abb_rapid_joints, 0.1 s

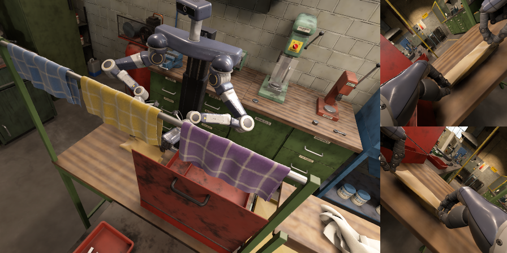R joints 52 65 -110 117 4 -55 76, 487 -80 48, 33 14 -93, 90 25 36, 0, tips 17 45 121, 23 57 125, 6 54 124, -10 43 56, -22 42 51. L joints 65 53 -104 116 13 -48 48, 493 108 48, 33 -16 -93, -88 31 -36, 0, tips 15 -37 126, 24 -48 125, 8 -48 126, -10 -43 56, -22 -42 51. Torso joints 558. Base. Camera 1132 449 873, -71 -24 -66, -44 89 15
T_ROB_R: MoveAbsJ [52.4,65.4,-110.5,116.7,3.9,-55.5,76.0], vmax, fine, tool0;
T_ROB_R: g_MoveTo 0.0;
T_ROB_R: Set_thumb [17.0,45.5,121.4];
T_ROB_R: Set_index [23.2,57.2,124.9];
T_ROB_R: Set_middle [6.3,53.6,123.6];
T_ROB_R: Set_ring [-9.7,42.9,55.8];
T_ROB_R: Set_little [-21.8,42.1,50.9];
T_ROB_L: MoveAbsJ [65.4,52.7,-104.0,115.9,13.4,-48.0,47.9], vmax, fine, tool0;
T_ROB_L: g_MoveTo 0.0;
T_ROB_L: Set_thumb [15.3,-37.0,125.6];
T_ROB_L: Set_index [23.8,-47.9,124.9];
T_ROB_L: Set_middle [8.0,-48.0,125.8];
T_ROB_L: Set_ring [-10.0,-42.5,56.1];
T_ROB_L: Set_little [-21.8,-41.9,51.1];
Set_torso [557.7];
Set_base [0.0,0.0,0.0];

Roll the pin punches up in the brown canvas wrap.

T_ROB_R: MoveAbsJ [53.6,63.4,-112.4,117.1,0.3,-56.0,76.7], vmax, fine, tool0;
T_ROB_R: Set_thumb [17.2,56.8,116.1];
T_ROB_R: Set_index [21.3,47.2,121.0];
T_ROB_R: Set_middle [5.8,47.3,120.4];
T_ROB_R: Set_ring [-10.2,42.5,55.9];
T_ROB_R: Set_little [-21.3,41.8,51.0];
T_ROB_L: MoveAbsJ [68.1,51.2,-106.6,116.2,11.0,-46.4,47.7], vmax, fine, tool0;
T_ROB_L: g_MoveTo 0.1;
T_ROB_L: Set_thumb [17.5,-64.2,114.2];
T_ROB_L: Set_index [20.3,-37.8,120.7];
T_ROB_L: Set_middle [4.3,-36.6,119.3];
T_ROB_L: Set_ring [-10.2,-42.8,56.0];
T_ROB_L: Set_little [-21.3,-41.4,51.5];
Set_base [0.1,0.0,0.0];
